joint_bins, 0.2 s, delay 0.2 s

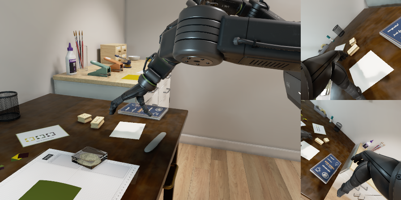R joints 140 59 -122 112 -92 68 -128, 515 -256 291, 0 0 -100, 100 0 0, 81, tips 13 -10 103, 18 89 104, 3 90 105, -11 90 102, -24 88 86. L joints 97 12 -112 84 60 -67 91, 600 0 68, -1 2 -100, -99 -12 0, 81, tips 13 25 95, 18 -103 95, 3 -103 97, -11 -104 94, -24 -100 76. Torso joints 604. Camera 350 698 349, 24 -92 -29, -96 -27 4

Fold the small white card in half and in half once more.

128 128 128 128 128 128 128 255 128 128 128 128 128 128 128 128 128 128 128 128 128 128 128 121 122 124 117 126 132 127 255 128 123 130 128 134 130 128 132 129 128 128 128 128 129 129 128
